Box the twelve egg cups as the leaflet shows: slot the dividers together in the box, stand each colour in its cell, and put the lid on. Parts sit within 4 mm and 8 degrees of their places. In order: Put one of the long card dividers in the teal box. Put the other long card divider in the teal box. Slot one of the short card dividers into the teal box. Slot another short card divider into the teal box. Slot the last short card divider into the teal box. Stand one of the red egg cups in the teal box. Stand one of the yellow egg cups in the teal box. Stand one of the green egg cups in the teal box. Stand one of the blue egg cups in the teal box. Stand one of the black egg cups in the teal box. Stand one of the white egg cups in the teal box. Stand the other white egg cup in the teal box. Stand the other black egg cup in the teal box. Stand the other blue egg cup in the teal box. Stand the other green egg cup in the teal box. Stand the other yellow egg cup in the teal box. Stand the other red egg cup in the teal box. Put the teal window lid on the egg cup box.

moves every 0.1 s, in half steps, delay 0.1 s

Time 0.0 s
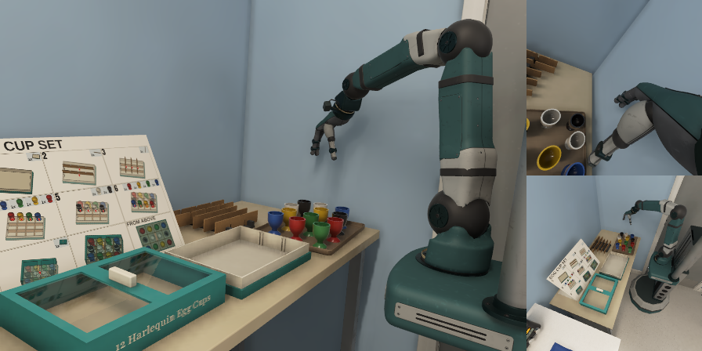C509 R549532568499600500460500592096t515488623i521606624m504606625e600462464

hold
R500496500
R500486500e500486500
R500472500e500470500
R500460500e500460500
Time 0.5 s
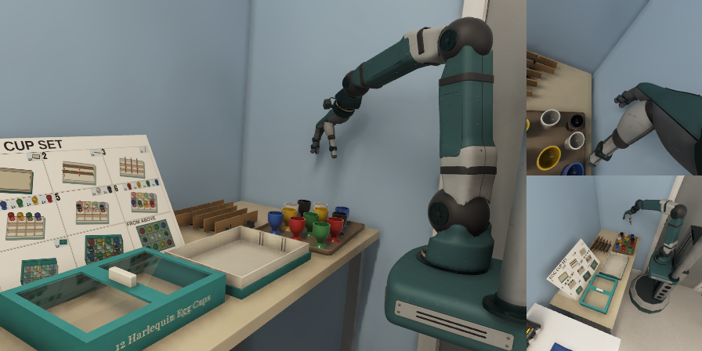C509 R549529568499600500460500592096t515488623i521606624m504606625e600461464

R500452500e500458500
R500448500e502458498
R500454500e500458500
R500458500e500458500
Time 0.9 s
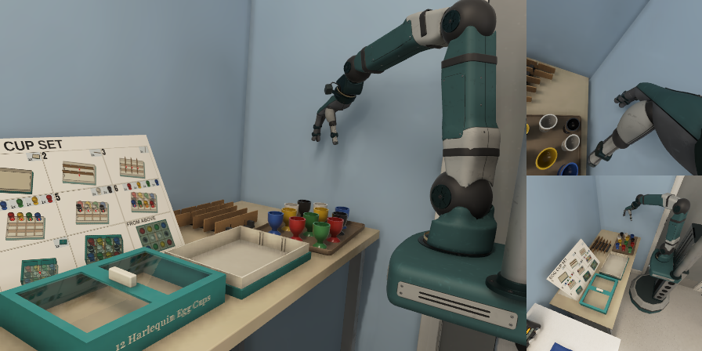C509 R549518568499600500460500592096t515488623i521606624m504606625e600450464

R500460500e500458500
R500460500e500458500
R500458500e500458500
R500460500e500458500
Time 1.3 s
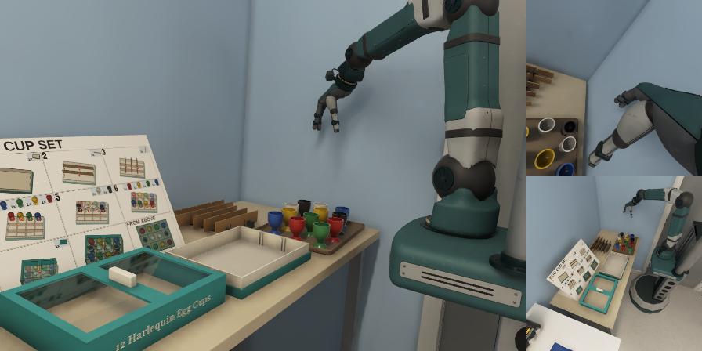C509 R549510568499600500460500592096t515488623i521606624m504606625e600443464

R500458500e500458500
R500458500e500458500
R500460500e500458500
R500466500e500458502
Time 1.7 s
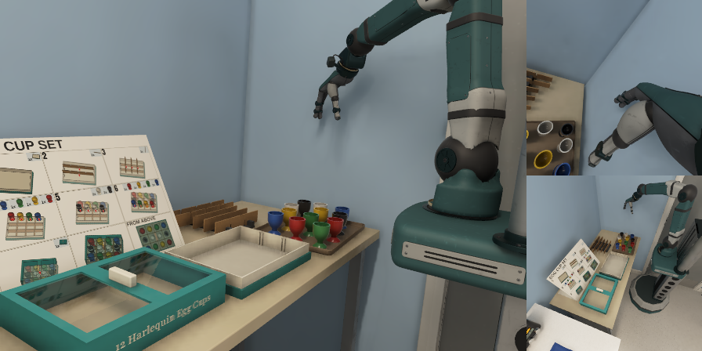C509 R549501568499600500460500592096t515488623i521606624m504606625e600434464

R500478500e498466502
hold
hold
hold
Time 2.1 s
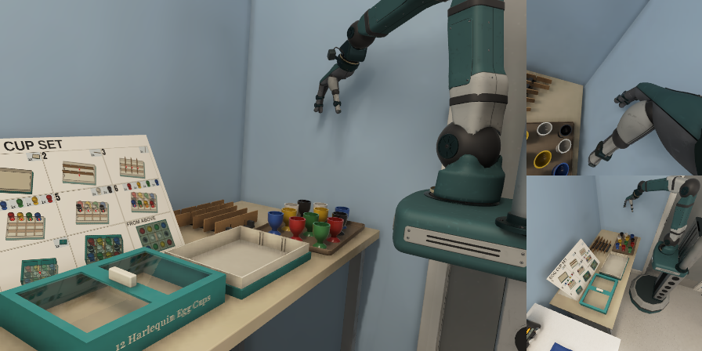C509 R549498568499600499460500592096t515488623i521606624m504606625e600428464

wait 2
Rt502500500i500501500
Rt524515503i501509496m500505499
Rt552545494i502520490m500517497
Rt557574475i505535476m500530490
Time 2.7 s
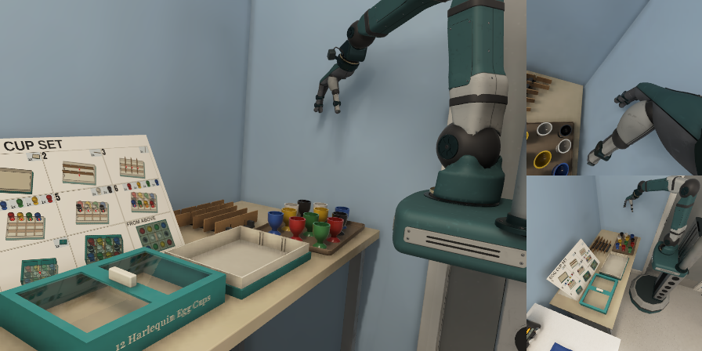C509 R549497568499600500460500592096t529495625i522609623m504609625e600428464

Rt530589456i505532475m500537481
Rt495575457i503518483m500524486
Rt480545473m500513490
Rt484518491i501500500m500507493
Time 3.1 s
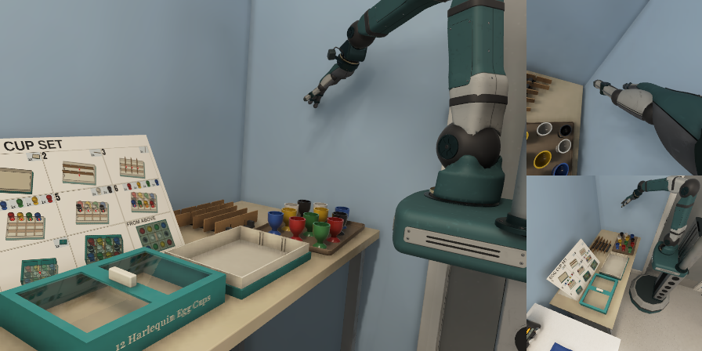C509 R549497568499600500460500592038t572591580i526641600m504647608e600428464

Rt491505499i499490507m501500500
Rt499500501i498467513m501477512
Rt502497502i497449507m501450514
Rt504495503i498454496m500445505
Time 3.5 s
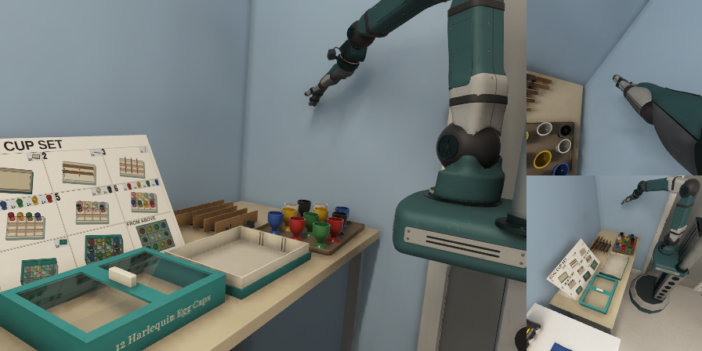C509 R549497568499600500460500592011t560601577i525618613m505636615e600428464

Rt504496502m500460494
Rt503497501m500481493
Ri500497498m500492496
hold
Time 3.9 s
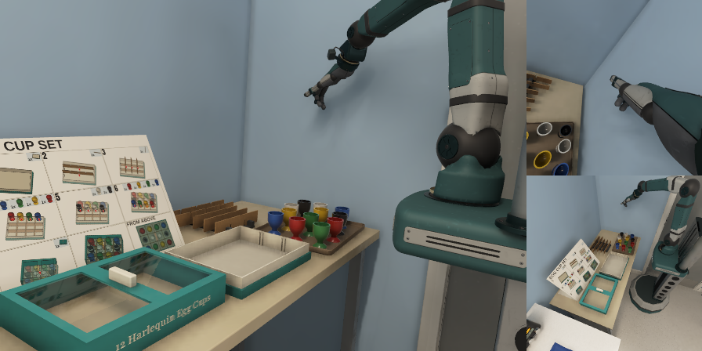C509 R549497568499600500460500592000t564596580i523582606m505586612e600428464

R496504501i500493495m500493494
R485512499498496498500t499500500i500493495m500492494
R470524496493492495500t498501500i499492495m500491495
R446544498488486492500t496502500i499493496m500492496
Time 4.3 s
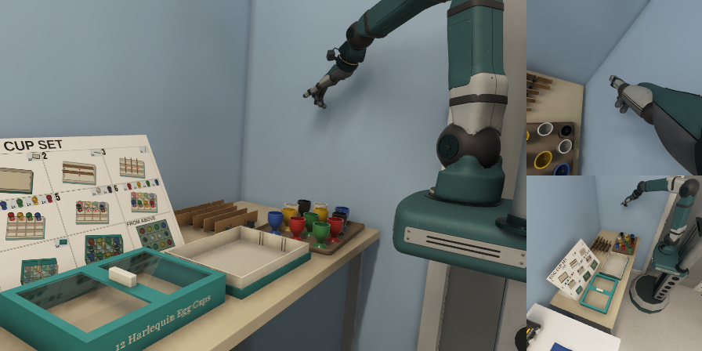C509 R547499568500600498458502591000t564596580i523575601m505578606e599428467

R426560498483482489500t495503499i500492495m500492495
R410568493481478488500t498501500i500497500m500497499
R406568484481478488500t504498500i500500501
R407568480483478487500
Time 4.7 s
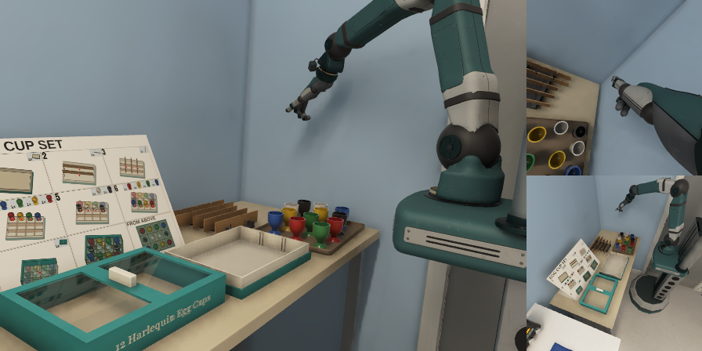C509 R534510567508599488449515584000t560598579i523567597m505570602e591431477

R408570482483480487500
R411568485482482485500
R420560489485484487500
R441542491490488492500
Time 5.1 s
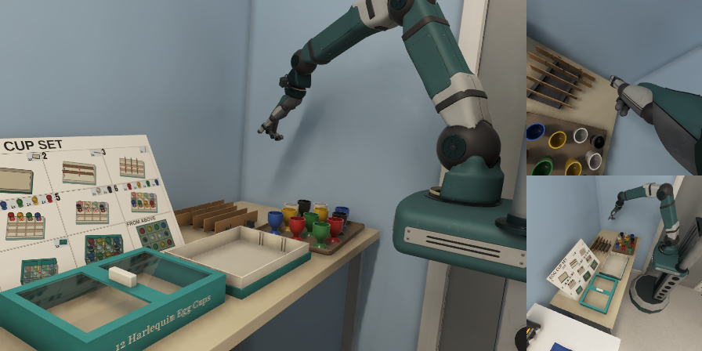C509 R513526563523594476438533571000t564595579i522569598m505571604e573442493

R466524493495492495500
R485510497
hold
hold
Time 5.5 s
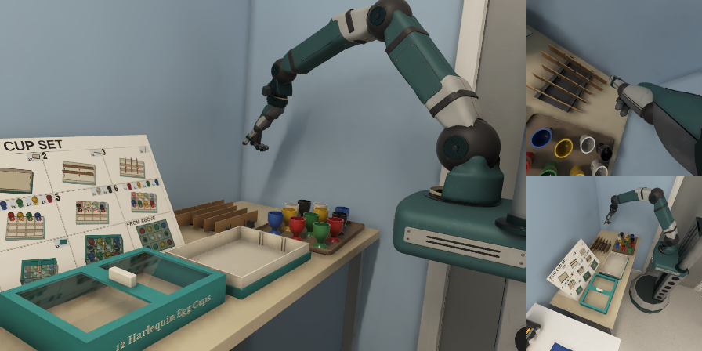C509 R507531562528592473436538567000t564595579i522569598m505571604e569446495

hold
Rt508489505
Rt503490505
Rt508487506
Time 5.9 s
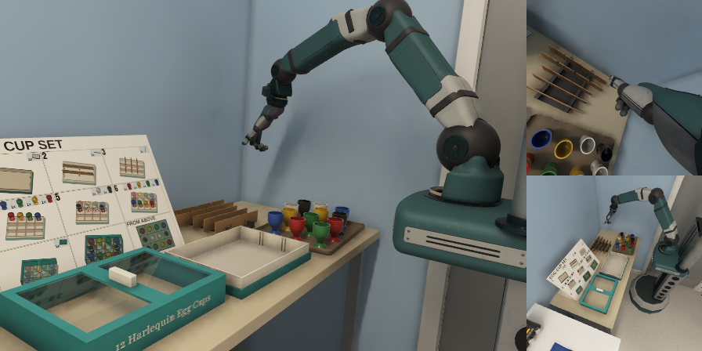C509 R507531562527592474436538567000t566594580i522569598m505571604e569446495

Rt524468507
Rt526464506
Rt522462505
Rt512467502
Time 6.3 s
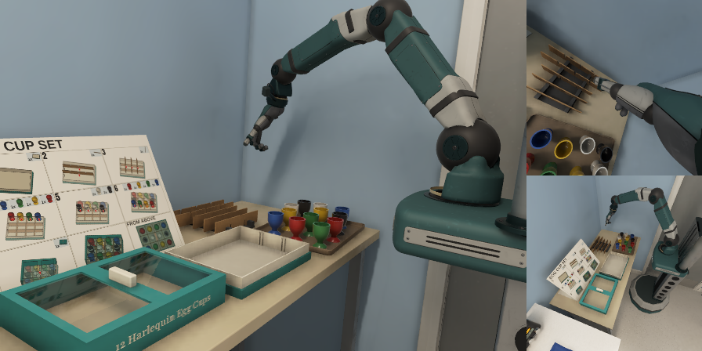C509 R507531562527592474436538567000t591558590i522569598m505571604e569446495

Rt506468502
Rt499467505
Rt495469505
Rt493470503
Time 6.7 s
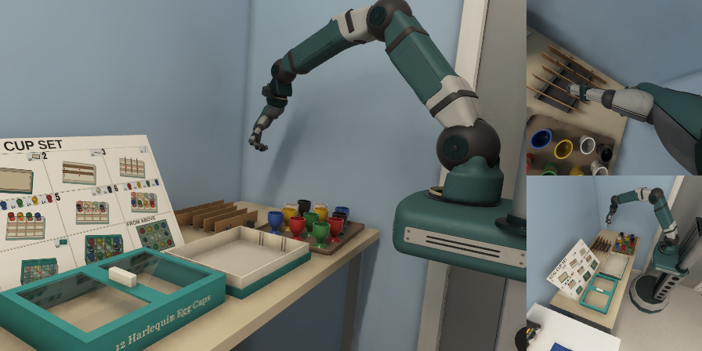C509 R507531562527592474436538567036t598519595i522569598m505571604e569446495

Rt489477505
Rt486485507 B500500501
Rt485491509 B500500510
Rt484495510 B500500527
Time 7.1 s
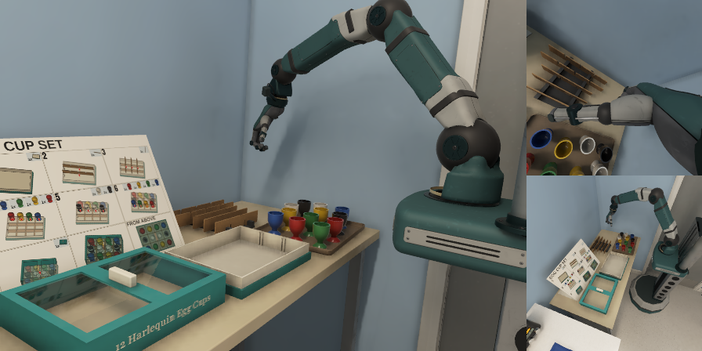C509 R507531562527592474436538567061t586493601i523569598m505571604e569446495

R499500496t482496510 B500500545
R497500497t482498509 B500500557
Rt482498507 B500500561
R500500500t482499506 B500500559
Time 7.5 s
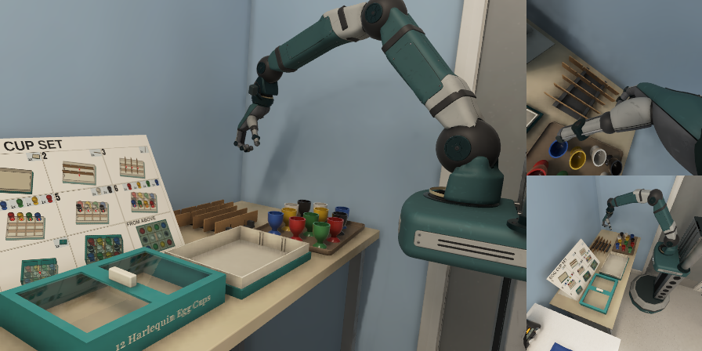C509 R491531545531592478427538557067t562487614i522569598m505571604e562446487

Rt481499505 B500500548
Rt480499505 B500500531
R500500502t479500504 B501500511
R503500503t479501503 B505500489
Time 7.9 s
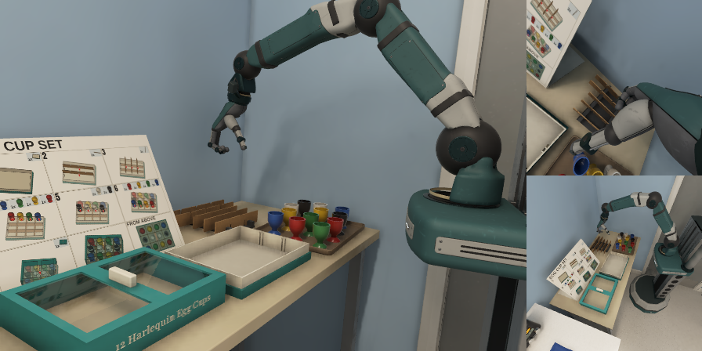C509 R480531529533593482421538548069t538486621i522569598m505571604e558446481

Rt480502501 B513500469
R499502504 B521499452
R497502505 B526499443
B527499441
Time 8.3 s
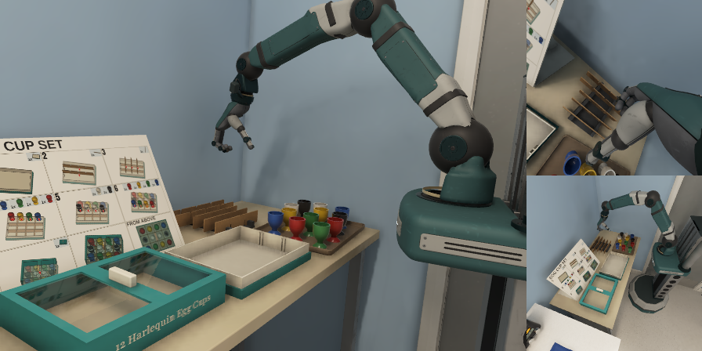C509 R483531541532593479425538554067t517488623i522569598m505571604e557446487

B525499447
B519499458
B510500478
R502498498
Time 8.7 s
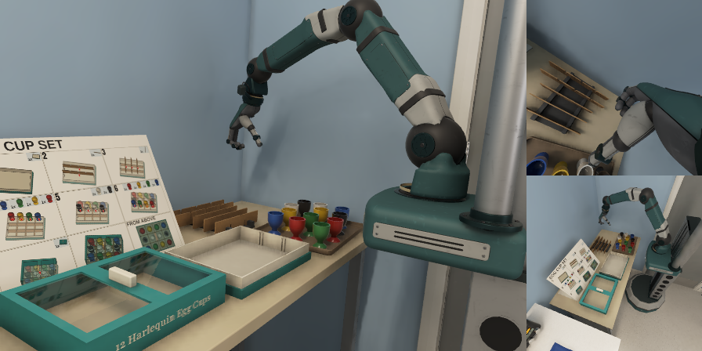C509 R490531567528592474435538566067t515488623i522569598m505571604e554446501

R501498496
R500500498
hold
hold
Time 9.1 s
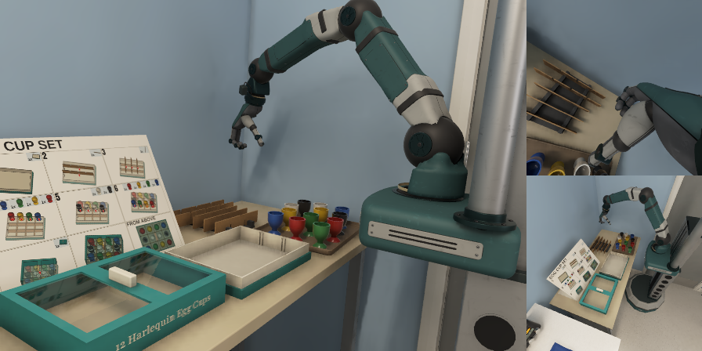C509 R490531567528592474435538566067t515488623i522569598m505571604e554446501

hold
hold
Rt501502501
Rt500521502
Rt499532503
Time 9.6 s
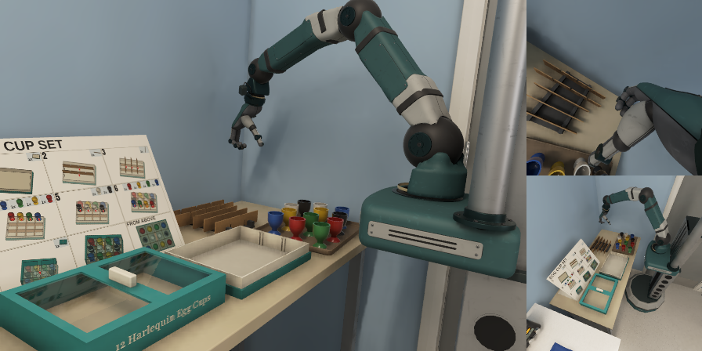C509 R490531566528592474435538566067t515488623i522569598m505571604e554446501

Rt498539502
Rt500532499
Rt502527497
hold
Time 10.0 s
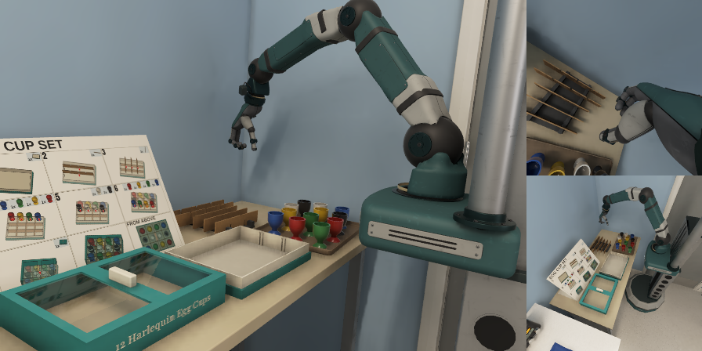C509 R490531566528592474435538566024t514531626i522569598m505571604e554446501

hold
hold
hold
R491510498498498498500
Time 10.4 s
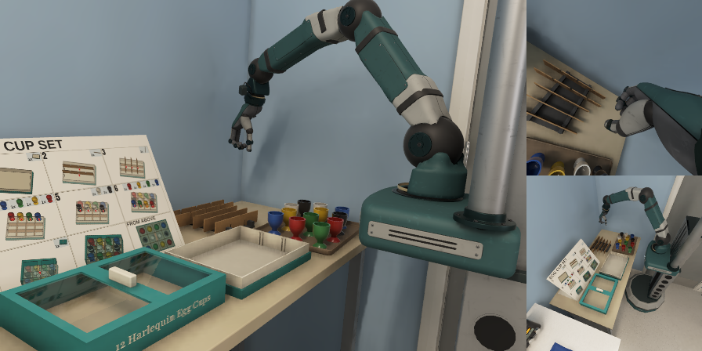C509 R490531566528592474435538566012t516543623i522569598m505571604e554446501

R479522497497496497500
R461544492494492493500
R446562485492488492500
R435574484490486490500
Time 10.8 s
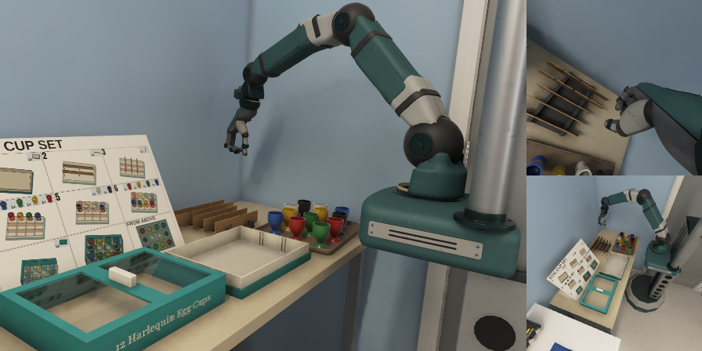C509 R486536565531591473434541562011t516543623i522569598m505571604e549450503

R431578485490486490500
R429584485490486490500
R431586485492488490500
R433584482492488490500
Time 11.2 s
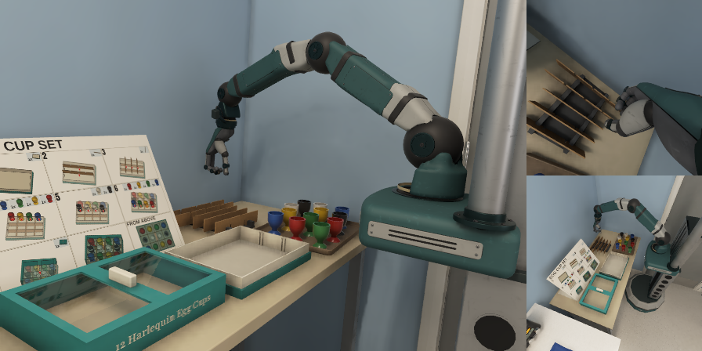C509 R470555562543585469432553550011t516543623i522569598m505571604e532473511

R439576483492488490500
R457554489494492493500
R474530495497496497500
R488510501
